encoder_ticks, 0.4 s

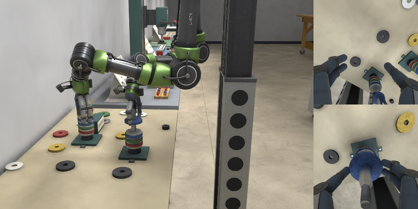R joints -43 -14 108 27 -63 135, 305 46 168, 0 0 -100, -15 -99 0, 69, tips 0 -43 145, 12 42 146, -12 42 146. L joints 12 -4 111 38 -91 116, 460 236 242, 0 0 -100, 53 -85 0, 84, tips 0 51 146, 12 -50 147, -12 -50 147. Torso joints 836. Base. Camera 82 1358 631, 9 -95 -29, -100 -9 -1
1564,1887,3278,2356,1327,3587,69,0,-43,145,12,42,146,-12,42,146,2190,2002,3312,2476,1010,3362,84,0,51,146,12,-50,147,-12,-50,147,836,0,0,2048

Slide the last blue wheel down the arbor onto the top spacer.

1563,1886,3275,2357,1330,3586,55,0,-42,145,12,42,147,-12,42,147,2190,2002,3312,2476,1010,3363,84,0,51,146,12,-50,147,-12,-50,147,836,0,0,2048
